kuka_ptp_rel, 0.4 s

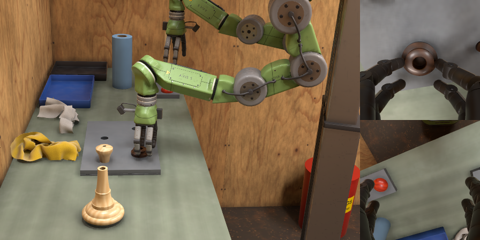R joints 4 -12 96 33 107 163 13, 504 -227 217, 0 0 -100, 0 100 0, 126, tips 18 -74 147, 18 74 147, -18 74 147, -18 -74 147. L joints 7 -25 77 49 45 -126 135, 470 245 46, 0 0 -100, 13 -99 0, 42, tips 18 28 147, 18 -30 147, -18 -30 146, -18 30 147. Torso joints 757. Base. Camera 47 1624 735, 21 -90 -38, -97 -24 4

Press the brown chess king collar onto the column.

L: PTP_REL {A1 0.02, A2 0.05, A3 -0.32, A4 0.02, A5 -0.25, A6 0.40, A7 -0.26}
L: GRIP(23.9)
L: SET_thumb({thumb_x 0.0, thumb_y -10.3, thumb_z -3.0})
L: SET_index({index_x 0.0, index_y 15.4, index_z -4.0})
L: SET_middle({middle_x 0.0, middle_y 15.3, middle_z -4.0})
L: SET_ring({ring_x 0.0, ring_y -15.5, ring_z -4.0})
